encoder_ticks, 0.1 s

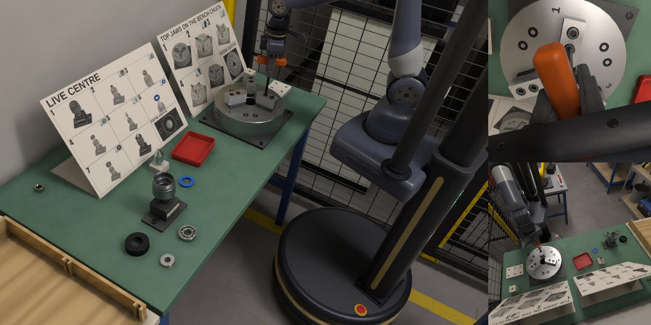R joints -28 26 91 0 62 163, 431 199 217, 0 0 -100, -71 70 0, 20. Torso joints 529. Base. Camera -291 1123 863, 47 -57 -67, -70 -71 11
1728,2348,3086,2050,2754,3900,20,529,0,0,2048

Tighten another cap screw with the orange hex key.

1728,2345,3081,2051,2763,3662,0,529,0,0,2048
